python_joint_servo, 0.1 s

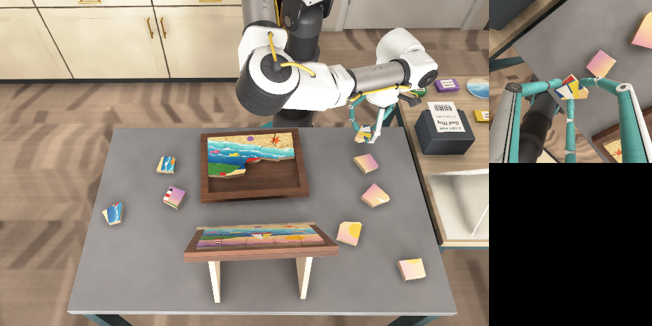R joints 75 33 -99 112 -109 80 -3, 365 -38 876, 0 0 -100, -9 -100 0, 39, tips 0 -25 199, 23 13 199, -22 13 199. Torso joints 451. Base. Camera 767 -687 1734, -48 29 -83, 53 85 -2
arm.servo_j([1.302, 0.578, -1.720, 1.956, -1.904, 1.388, -0.056])
arm.gripper.move(0.039)
arm.move_thumb(0.000, -0.025, 0.199)
arm.move_index(0.023, 0.013, 0.199)
arm.move_middle(-0.022, 0.013, 0.199)
torso.move(0.451)
base.move(0.000, 0.000, 0.000)

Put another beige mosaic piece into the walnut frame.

arm.servo_j([1.335, 0.678, -1.743, 2.037, -1.892, 1.373, -0.267])
arm.gripper.move(0.024)
arm.move_thumb(0.000, -0.020, 0.198)
arm.move_index(0.017, 0.009, 0.197)
arm.move_middle(-0.015, 0.009, 0.198)
